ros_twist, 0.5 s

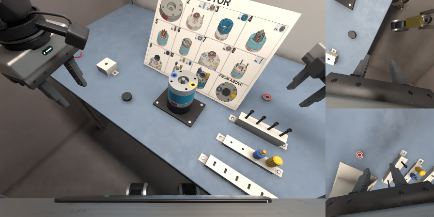R 357 -373 128, 0 1 -100, -100 -10 0, 50. L 313 199 195, 0 0 -100, -93 36 0, 50. Base. Head 0 57. Camera 110 0 440, 54 0 -84, 0 -100 0

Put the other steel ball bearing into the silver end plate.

right_twist: {linear: {x: 0.124, y: -0.061, z: -0.108}, angular: {x: -0.01, y: 0.00, z: -0.37}}
right_gripper: {position: 0.047}
left_twist: {linear: {x: 0.000, y: 0.000, z: 0.000}, angular: {x: 0.00, y: 0.00, z: 0.00}}
left_gripper: {position: 0.050}
cmd_vel: {linear: {x: 0.000, y: 0.000}, angular: {z: 0.000}}
head: {pan: 0.00, tilt: 0.00}
